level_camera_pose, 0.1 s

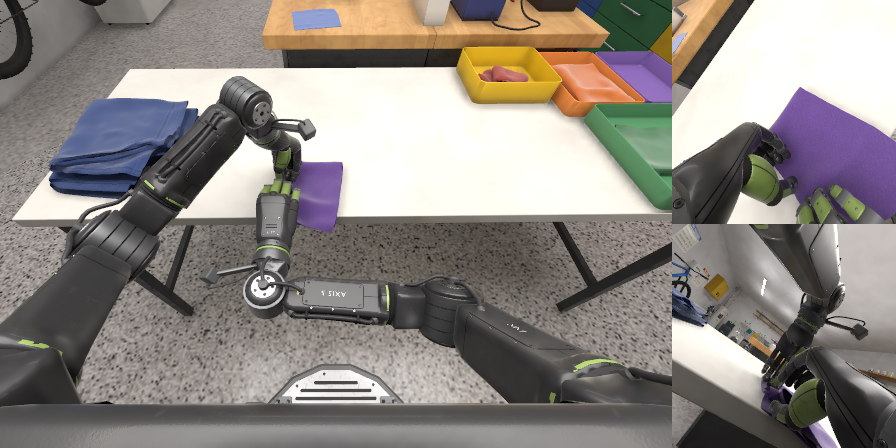R -126 476 388, 0 60 80, 0 -80 60, 29, tips 15 26 124, 21 69 126, 4 70 125, -12 70 121, -28 71 109. L -113 484 461, -10 96 -26, -36 -28 -89, 25, tips 15 -27 124, 21 -66 125, 4 -67 125, -13 -68 122, -27 -69 109. Base. Head 0 55. Camera 506, 0 82 57, 100 0 0
R469619347500560580500420560029t500500500i500500500m500500500r500500500l500500500 L472621365490596474464472411025t500500500i500500500m500500500r500500500l500500500 B500500500 E500500

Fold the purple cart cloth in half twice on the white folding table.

R469620347501560580500420560040t499488501l501500500 L472621366490596474464472411026t500501501i500498500
